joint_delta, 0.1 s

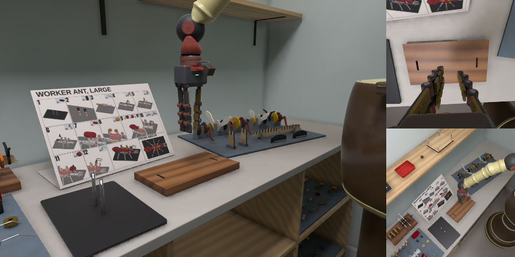R joints -60 24 48 67 0 42 39, 348 544 158, 0 0 -100, 34 -94 0, 30. Torso joints 352. Base. Camera -432 849 338, 90 -36 -23, -37 -93 0

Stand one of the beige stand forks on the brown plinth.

R520488508514500491487500
